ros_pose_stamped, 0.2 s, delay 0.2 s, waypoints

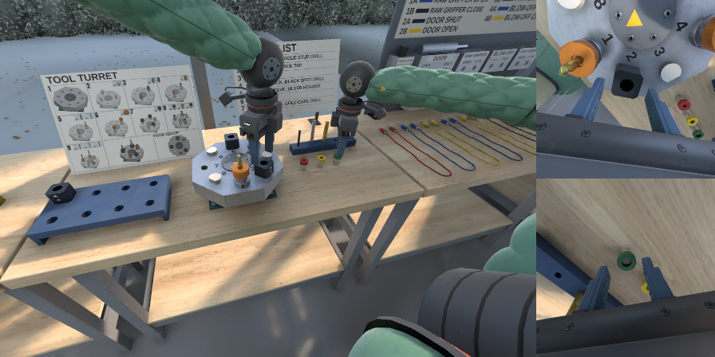R 589 -502 66, 0 0 -100, -80 60 0, 44. L 564 -220 139, 0 1 -100, 58 -82 0, 56. Base. Camera 137 -42 457, 69 -31 -66, -41 -91 0
right_pose: {position: {x: 0.5891, y: -0.5018, z: 0.0660}, orientation: {x: 0.449, y: -0.893, z: -0.002, w: 0.000}}
right_gripper: {position: 0.0442}
left_pose: {position: {x: 0.5643, y: -0.2199, z: 0.1385}, orientation: {x: -0.953, y: -0.303, z: -0.003, w: 0.002}}
left_gripper: {position: 0.0559}
base: {forward: 0.0000, left: 0.0000, turn_left: 0.000}

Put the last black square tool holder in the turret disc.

right_pose: {position: {x: 0.5889, y: -0.5015, z: 0.0665}, orientation: {x: 0.447, y: -0.895, z: -0.001, w: -0.001}}
left_pose: {position: {x: 0.5842, y: -0.1569, z: 0.2111}, orientation: {x: -0.966, y: -0.257, z: -0.004, w: 0.001}}
left_gripper: {position: 0.0578}
